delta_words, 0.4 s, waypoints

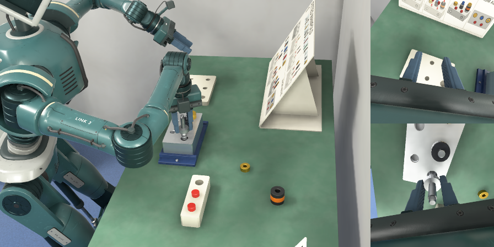R -72 837 1168, 0 100 0, 97 0 26, 29. L -51 769 1537, 76 65 -5, -7 0 -100, 38. Base. Camera 1799, -5 58 82, 100 8 0

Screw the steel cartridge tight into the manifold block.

R left 1 down 16 near 1 close 11 L near 1 B500500500
